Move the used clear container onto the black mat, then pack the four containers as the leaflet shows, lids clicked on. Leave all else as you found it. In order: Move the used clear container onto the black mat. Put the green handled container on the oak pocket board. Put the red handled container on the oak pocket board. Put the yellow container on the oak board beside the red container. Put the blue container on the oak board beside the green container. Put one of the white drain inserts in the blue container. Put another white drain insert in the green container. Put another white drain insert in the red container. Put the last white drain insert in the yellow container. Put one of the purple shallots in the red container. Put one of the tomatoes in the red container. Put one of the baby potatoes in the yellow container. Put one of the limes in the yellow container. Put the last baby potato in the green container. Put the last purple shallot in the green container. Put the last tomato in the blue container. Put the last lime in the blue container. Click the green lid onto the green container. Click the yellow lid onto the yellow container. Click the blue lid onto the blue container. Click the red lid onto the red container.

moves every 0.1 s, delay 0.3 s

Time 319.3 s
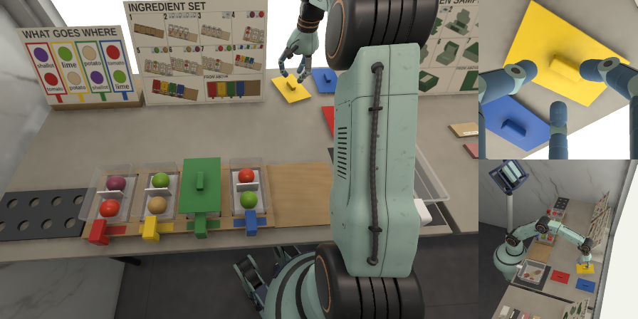C558 R550618412500600500461500592044t500470647i526515646m474515646e546542327 E471557

R500500500500500500500
R500500500
hold
R500501500t500501500
R499509500t500504499i496498499m505497499
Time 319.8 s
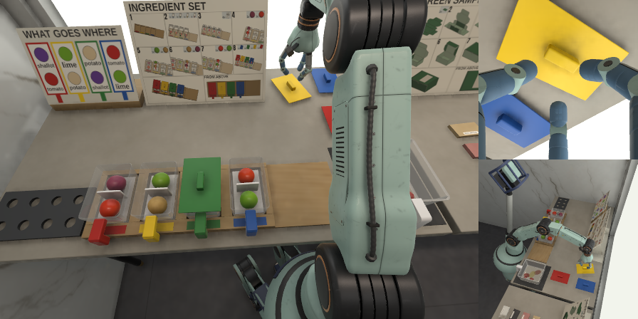C558 R550619413500600500461500592044t500470647i526515646m474515646e546543327 E471557

R498518499500501500500t500501500i500501500m500499500
R498523499i499500500
R499523500t500504501i497498501m503498501
R500521500t500504500
R501516500t500505500m504498500
R501509499t500501500i496497500m505497500
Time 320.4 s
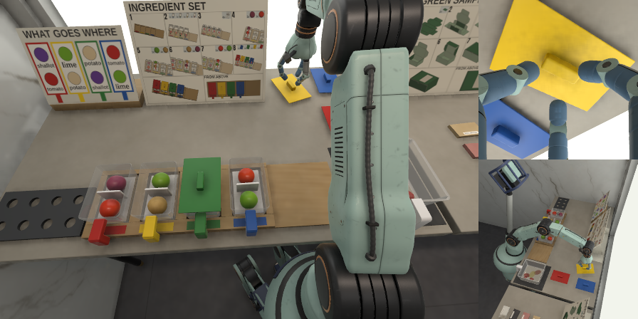C558 R550627413500600500462500593041t500472646i525515646m475514646e545545329 E471557

R500502500i495497500m505497500
Rt500499500
Ri495497500m505497500
Ri495497500m505497500
Ri495497500m506497500
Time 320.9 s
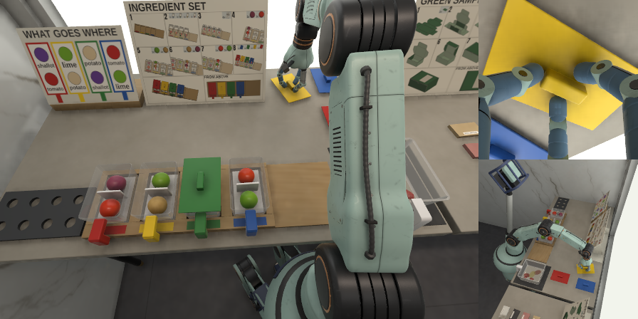C558 R550632413500600500462500593029t500476647i519511647m481510647e545546330 E471557

Ri495497500m506497500
Ri500500499m506497499
Rt500507498i491495495m509495495
Rt500518492i477487485m523487484
Rt500528485i466481473m533482472
